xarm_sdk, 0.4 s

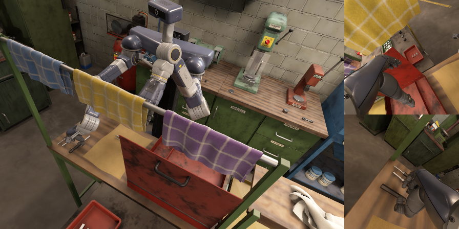R 617 -179 30, 0 0 -100, -1 -100 0, 13, tips 18 27 107, 17 67 108, 6 44 74, -10 40 66, -21 39 59. L 562 190 399, 0 0 -100, -100 0 0, 96, tips 15 12 123, 21 -106 124, 4 -106 125, -13 -107 122, -28 -104 102. Base. Camera 1013 450 873, -71 -24 -66, -44 89 15
right.set_servo_cartesian([617.4, -179.2, 29.8, -180.0, 0.2, -0.3])
right.set_gripper_position(113)
right.move_thumb(17.8, 27.3, 106.7)
right.move_index(17.5, 66.5, 108.0)
right.move_middle(6.5, 43.7, 73.8)
right.move_ring(-9.7, 40.3, 65.9)
right.move_little(-21.2, 39.4, 59.1)
left.set_servo_cartesian([561.8, 189.6, 399.3, 179.9, 0.0, -90.0])
left.set_gripper_position(850)
left.move_thumb(15.0, 12.0, 123.1)
left.move_index(21.1, -105.7, 124.2)
left.move_middle(4.0, -106.2, 125.3)
left.move_ring(-12.6, -106.9, 121.5)
left.move_little(-28.2, -104.4, 102.2)
base.move(0.0, 0.0, 0.0)

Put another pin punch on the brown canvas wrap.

right.set_servo_cartesian([616.8, -179.0, 24.1, -180.1, 0.2, -0.2])
right.move_thumb(17.7, 28.0, 106.7)
right.move_index(17.5, 66.6, 108.0)
right.move_middle(6.4, 43.9, 73.5)
right.move_ring(-9.7, 40.8, 65.7)
right.move_little(-21.5, 39.9, 58.6)
left.set_servo_cartesian([561.6, 189.7, 399.3, 179.9, 0.1, -90.0])
